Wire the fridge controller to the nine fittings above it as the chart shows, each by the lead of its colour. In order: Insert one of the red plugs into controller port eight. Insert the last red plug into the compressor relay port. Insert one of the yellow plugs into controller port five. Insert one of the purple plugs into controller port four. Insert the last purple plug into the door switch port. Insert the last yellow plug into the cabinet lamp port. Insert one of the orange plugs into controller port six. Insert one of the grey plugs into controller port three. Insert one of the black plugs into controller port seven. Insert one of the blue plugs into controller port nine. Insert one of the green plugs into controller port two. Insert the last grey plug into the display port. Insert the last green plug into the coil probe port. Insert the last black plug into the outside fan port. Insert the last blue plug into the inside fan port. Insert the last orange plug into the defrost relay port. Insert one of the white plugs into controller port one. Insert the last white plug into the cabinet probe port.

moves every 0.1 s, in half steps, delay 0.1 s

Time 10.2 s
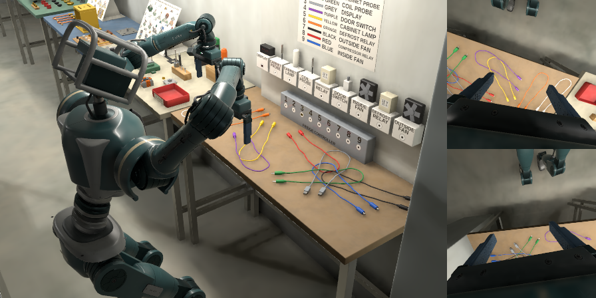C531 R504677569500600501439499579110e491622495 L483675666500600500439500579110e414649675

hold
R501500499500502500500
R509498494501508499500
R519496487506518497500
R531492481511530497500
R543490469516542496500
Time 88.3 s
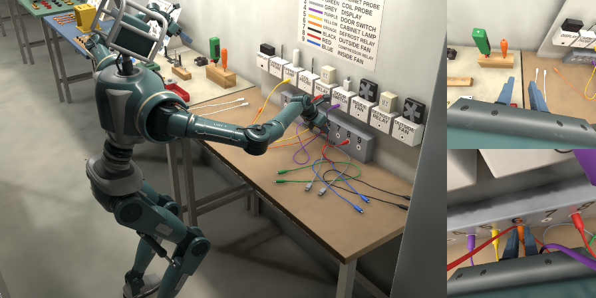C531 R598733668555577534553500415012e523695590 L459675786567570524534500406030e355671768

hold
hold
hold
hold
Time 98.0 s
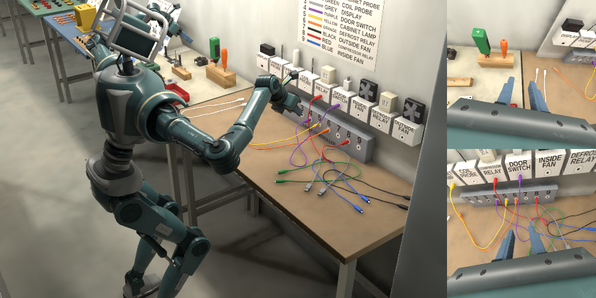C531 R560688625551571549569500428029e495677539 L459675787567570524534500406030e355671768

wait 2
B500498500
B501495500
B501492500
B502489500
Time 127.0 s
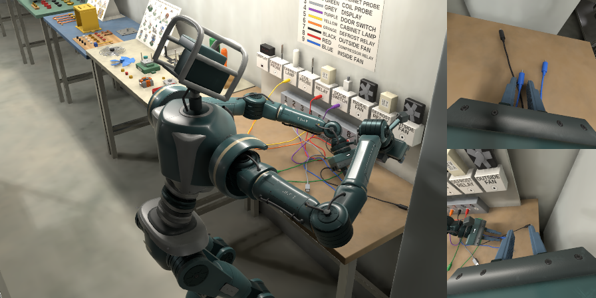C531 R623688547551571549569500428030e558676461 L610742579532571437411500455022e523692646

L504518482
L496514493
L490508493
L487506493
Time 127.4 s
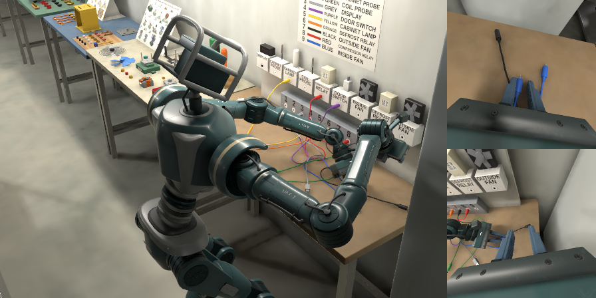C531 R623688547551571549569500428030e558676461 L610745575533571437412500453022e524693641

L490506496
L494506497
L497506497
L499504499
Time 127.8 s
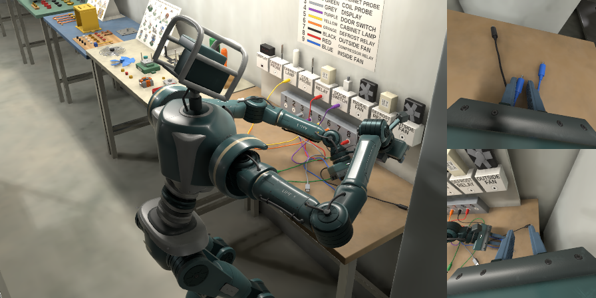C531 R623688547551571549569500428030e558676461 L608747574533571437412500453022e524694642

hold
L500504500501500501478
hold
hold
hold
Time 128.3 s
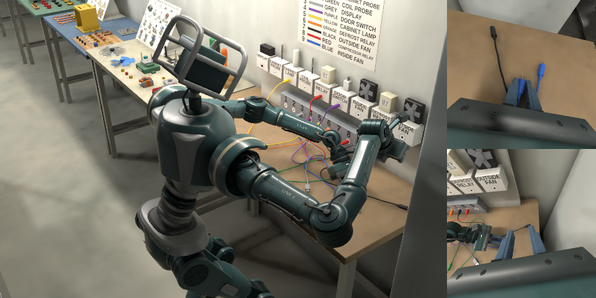C531 R623688547551571549569500428030e558676461 L608747574533571438412500453013e524694642

L501500501
L501490501
L500474500
L501456499
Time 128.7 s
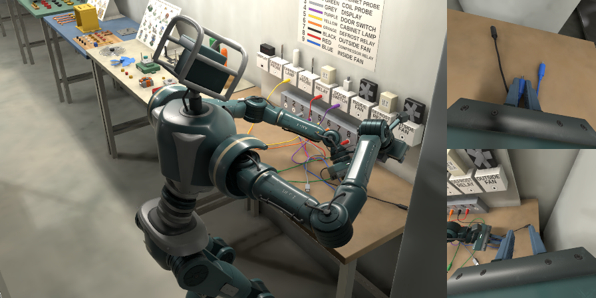C531 R623688547551571549569500428030e558676461 L608746574533571438412500453012e524693643

L501456499
L500464500
L499480499
L500492500
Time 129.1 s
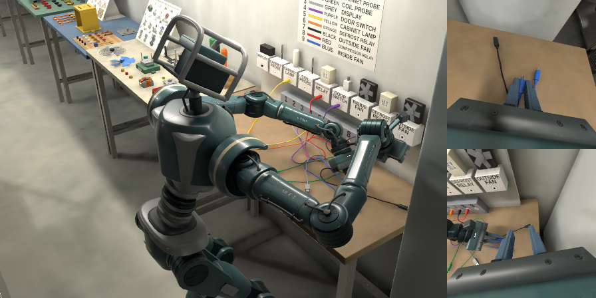C531 R623688547551571549569500428030e558676461 L608738574533571438412500453012e524688644

hold
L500500500
hold
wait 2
Le497516500
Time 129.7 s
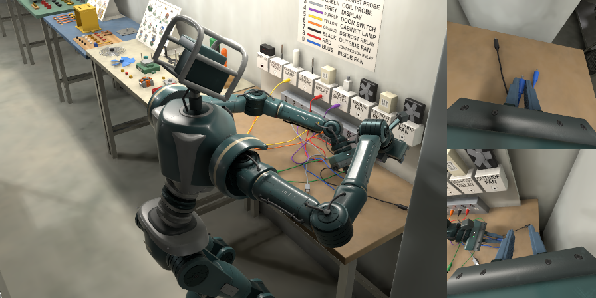C531 R623688547551571549569500428030e558676461 L608737574533571438412500453012e524688644

L500496503499494499500
L500486508499484499500e490504524
L498476518497472497500e487482541
L494472531497460497500
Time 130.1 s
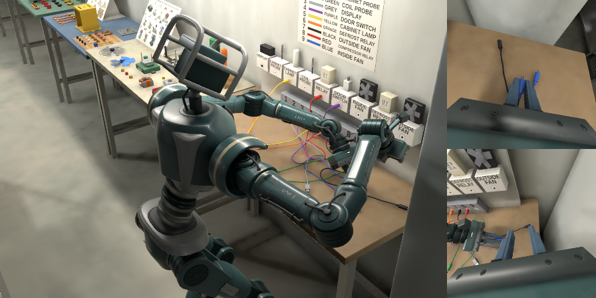C531 R623688547551571549569500428030e558676461 L608735575538570440416500446012e523689647

L490474538499454499500
L487478541497450500500e485424534
R500500500 L485484542497450503500e486450525
Re500498500 L485488545499450501500e486482525
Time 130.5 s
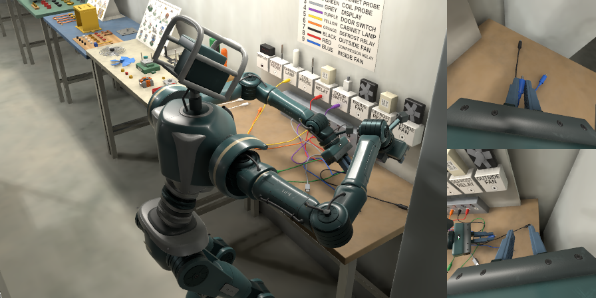C531 R623688547551571549569500428030e558676461 L606730584558569456439501421012e520676656

L487488547499448501500
L487486561500434500500
L484488578500418500500
L489486592500410500500
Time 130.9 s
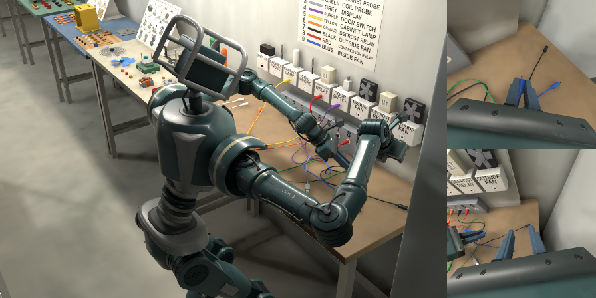C531 R623688547551571549569500428030e558676461 L602727598571569490487500401012e517673661

L495492600500410500500e512492480
L506500598500418500500
L517508589500434500500
L533522577501456501500
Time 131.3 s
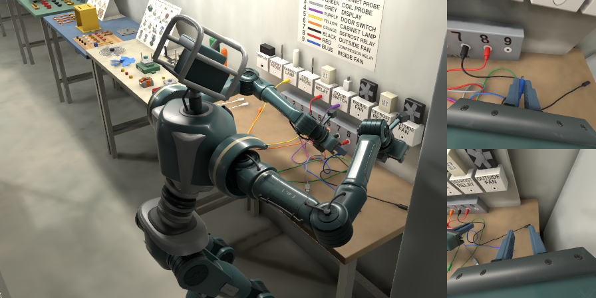C531 R623688547551571549569500428030e558676461 L603726616567569528539500408012e518673659

L547530563501478501500
L549530544500492500500
L542526532
L529518519
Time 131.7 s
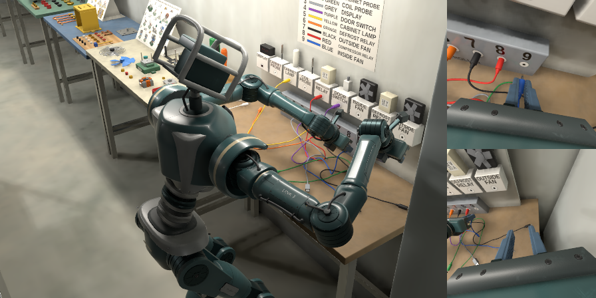C531 R623688547551571549569500428030e558676461 L613732629561569538553500415012e521679653

L517510509
hold
hold
L500500500
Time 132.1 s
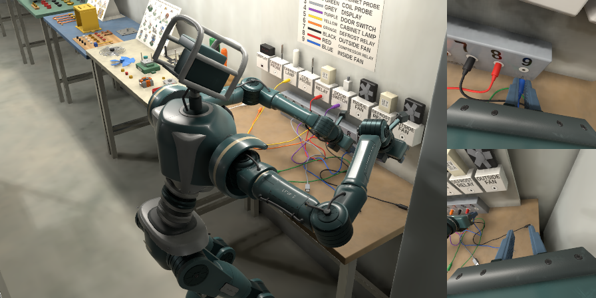C531 R623688547551571549569500428030e558676461 L615734630561569538553500415012e522680652

hold
L500500500
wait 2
L507498504
L514498509
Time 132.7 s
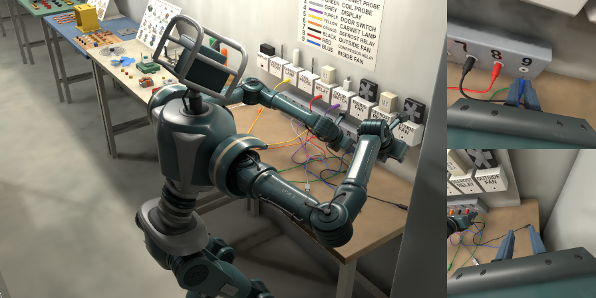C531 R623688547551571549569500428030e558676461 L616734630561569538553500415012e522680653

L515500510499500501500
L514500509
L513500507
L513500507
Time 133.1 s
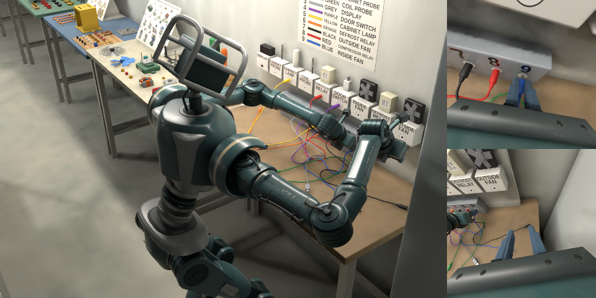C531 R623688547551571549569500428030e558676461 L619733632561570538553500415012e522680651

L515500510
L515500510
L511500509501500499500
L510500507
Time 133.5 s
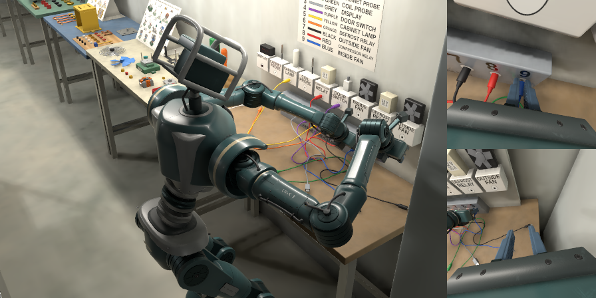C531 R623688547551570549569500428030e558676461 L620733633560570538553500415010e523681649

hold
hold
hold
L504500504
L501500501500500497514
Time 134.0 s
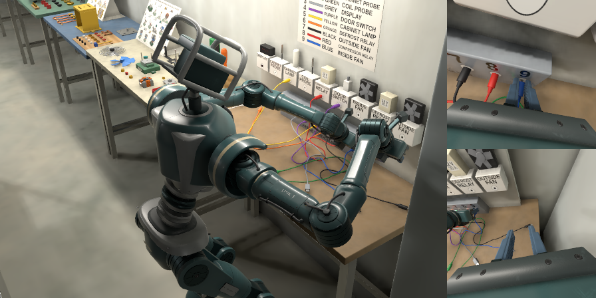C531 R623688547551571549569500428030e558676461 L620733633560570538553500415012e523681649

L501500501501500499506
hold
L503500500500500500500
L500500500
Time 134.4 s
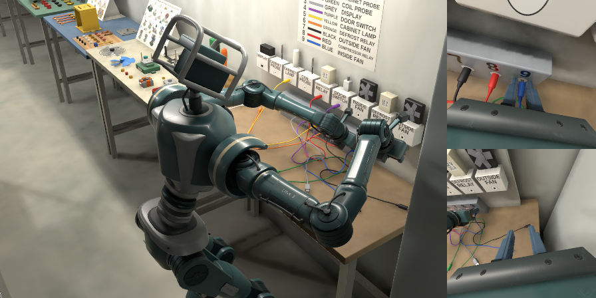C531 R623688547551571549569500428030e558676461 L620733633561570538553500415018e523681650

L496500496
L492502494
L492500494
L496500499
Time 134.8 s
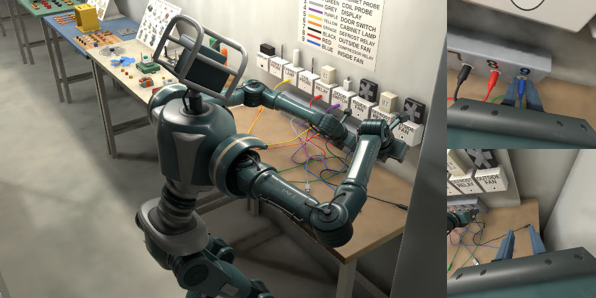C531 R623688547551571549569500428030e558676461 L619733632561570538553500415018e523681650

hold
hold
L500500500500500500482
hold
hold
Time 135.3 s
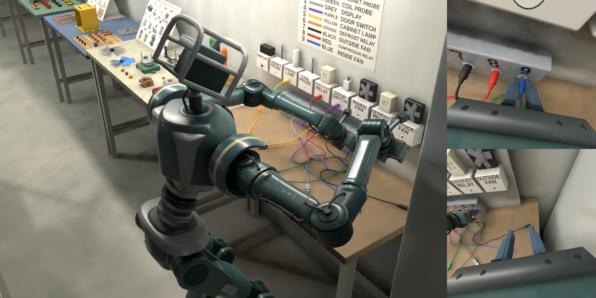C531 R623688547551571549569500428030e558676461 L619733632561570538553500415013e523681650

hold
L501500501
L504500504
L508500506
L511500509
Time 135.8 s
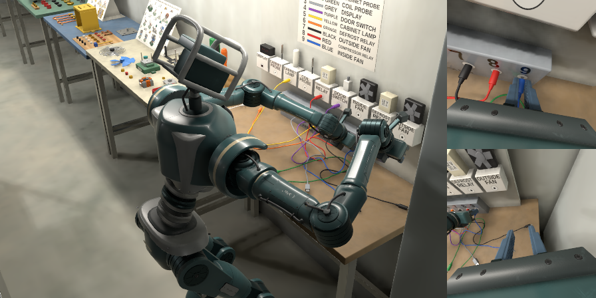C531 R623688547551571549569500428030e558676461 L619733632560570538553500415012e523681650

L511500509
hold
hold
hold
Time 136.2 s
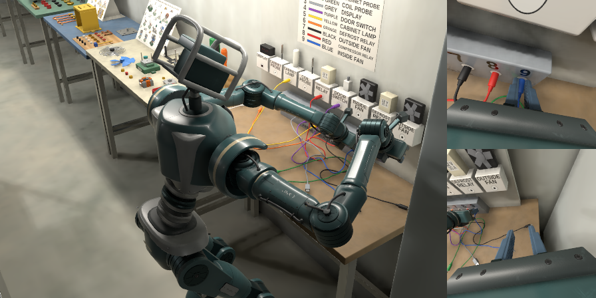C531 R623688547551571549569500428030e558676461 L620733633560570538553500415012e523681650

L508502506
L510502507
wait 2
L503502503
L499502501
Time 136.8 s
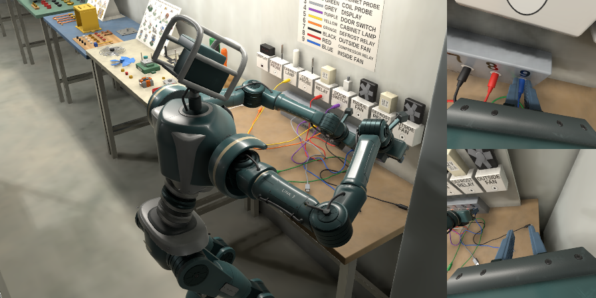C531 R623688547551571549569500428030e558676461 L620733633560570538553500415012e523681649

L497502500
hold
hold
L499500499500500500514
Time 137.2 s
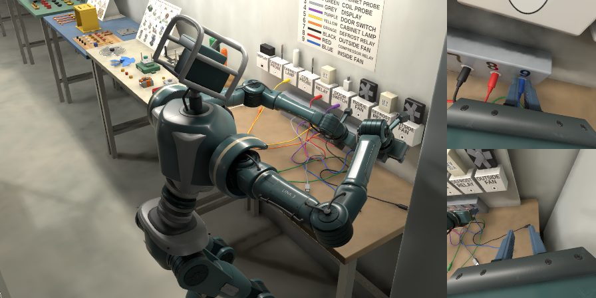C531 R623688547551571549569500428030e558676461 L620733633561569538553500415012e523681650

L499500499500500500513
hold
hold
L496496499
